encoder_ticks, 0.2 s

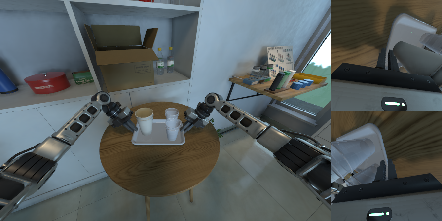R joints 60 28 -56 71 87 -79 -148, 540 -93 60, 0 55 -84, 0 -84 -55, 8. L joints 51 28 -34 70 75 -93 -156, 540 163 63, 0 -54 -84, 0 -84 54, 8. Torso joints 331. Base. Head 0 35. Camera 128 0 471, 82 0 -57, 0 -100 0
2729,2369,1409,2858,3036,1150,364,8,2624,2362,1667,2845,2904,988,268,8,331,0,0,2048,2047,2446

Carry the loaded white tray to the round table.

2728,2368,1408,2856,3035,1151,362,6,2622,2362,1667,2846,2903,989,269,7,331,0,0,2048,2048,2446
